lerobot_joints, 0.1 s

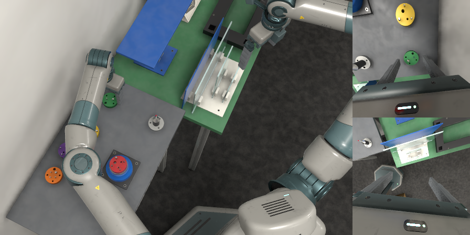R joints -11 128 26 110 -51 88 -148, 457 -416 301, 0 0 -100, 0 -100 0, 128. L joints 93 3 -94 53 -85 89 -15, 744 -13 47, 0 0 -100, 91 42 0, 80. Torso joints 657. Base. Camera 173 246 1373, 25 -28 -93, -65 -75 5
{"right_j1.pos": -11.0, "right_j2.pos": 127.7, "right_j3.pos": 26.4, "right_j4.pos": 109.9, "right_j5.pos": -51.4, "right_j6.pos": 87.5, "right_j7.pos": -148.4, "right_grip.pos": 100, "left_j1.pos": 93.0, "left_j2.pos": 2.7, "left_j3.pos": -93.9, "left_j4.pos": 53.0, "left_j5.pos": -85.5, "left_j6.pos": 88.6, "left_j7.pos": -15.3, "left_grip.pos": 62, "t1.pos": 657.2, "forward.pos": 0.0, "left.pos": 0.0, "turn_left.pos": 0.0}

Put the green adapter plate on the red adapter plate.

{"right_j1.pos": -11.1, "right_j2.pos": 127.7, "right_j3.pos": 26.4, "right_j4.pos": 109.9, "right_j5.pos": -51.4, "right_j6.pos": 87.5, "right_j7.pos": -148.4, "right_grip.pos": 100, "left_j1.pos": 92.4, "left_j2.pos": 2.6, "left_j3.pos": -94.1, "left_j4.pos": 52.9, "left_j5.pos": -85.8, "left_j6.pos": 88.1, "left_j7.pos": -15.3, "left_grip.pos": 62, "t1.pos": 657.2, "forward.pos": 0.0, "left.pos": -0.2, "turn_left.pos": 0.0}
